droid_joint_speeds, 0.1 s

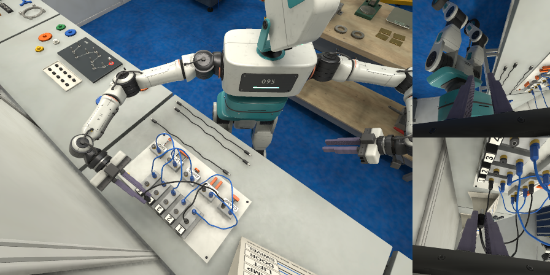R joints 65 77 -58 68 -42 74 107, 544 -429 1058, 47 72 -51, -83 55 1, 14. L joints 100 78 -98 105 -43 93 -92, 319 265 1025, -35 -60 -72, 86 -52 2, 28. Torso joints 364. Base. Camera 709 -222 1767, -49 -1 -87, -2 100 0

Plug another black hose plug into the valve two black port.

[0.04, -0.53, -0.14, -0.53, -0.29, 0.37, -0.17, 1.00, 0.01, 0.03, 0.00, 0.04, 0.00, 0.00, 0.01, 0.78, 0.001, 0.000, 0.000, 0.00]
